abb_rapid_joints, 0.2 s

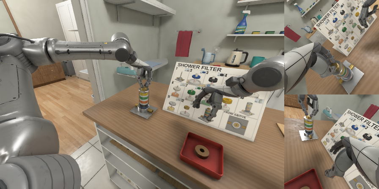R joints 84 40 -50 91 -95 72 -147, 580 67 1004, -16 20 -97, 76 64 1, 68, tips 12 9 134, 26 92 136, 7 93 136, -11 43 71. L joints 124 97 -108 121 99 -55 28, 580 363 1049, 1 0 -100, -94 34 -1, 12, tips 16 -37 133, 26 -63 134, 6 -67 135, -11 -47 61. Torso joints 555. Head 35 28. Camera 128 54 1282, 72 51 -47, 58 -81 0
T_ROB_R: MoveAbsJ [84.2,39.7,-50.4,91.1,-94.7,72.1,-146.9], vmax, fine, tool0;
T_ROB_R: g_MoveTo 67.6;
T_ROB_R: Set_thumb [11.7,8.8,133.9];
T_ROB_R: Set_index [25.7,92.3,135.8];
T_ROB_R: Set_middle [7.2,92.9,135.5];
T_ROB_R: Set_ring [-10.6,43.3,71.3];
T_ROB_L: MoveAbsJ [123.7,97.1,-107.8,121.3,98.6,-54.6,28.5], vmax, fine, tool0;
T_ROB_L: g_MoveTo 11.5;
T_ROB_L: Set_thumb [16.5,-37.3,132.6];
T_ROB_L: Set_index [26.0,-63.4,134.3];
T_ROB_L: Set_middle [5.7,-66.6,135.0];
T_ROB_L: Set_ring [-10.8,-46.9,60.5];
Set_torso [555.3];
Set_head [35.5,27.9];

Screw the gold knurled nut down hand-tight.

T_ROB_R: MoveAbsJ [84.3,39.6,-50.4,91.0,-94.7,72.2,-146.9], vmax, fine, tool0;
T_ROB_R: Set_thumb [11.5,9.0,133.8];
T_ROB_R: Set_index [25.7,92.7,135.8];
T_ROB_R: Set_middle [7.1,92.2,135.5];
T_ROB_R: Set_ring [-10.6,43.6,70.6];
T_ROB_L: MoveAbsJ [123.6,97.3,-107.8,121.5,98.6,-54.7,28.3], vmax, fine, tool0;
T_ROB_L: g_MoveTo 0.0;
T_ROB_L: Set_thumb [15.5,-41.3,130.1];
T_ROB_L: Set_index [25.0,-66.4,133.3];
T_ROB_L: Set_middle [6.7,-66.6,132.5];
T_ROB_L: Set_ring [-10.8,-45.4,65.0];
Set_head [35.3,27.9];
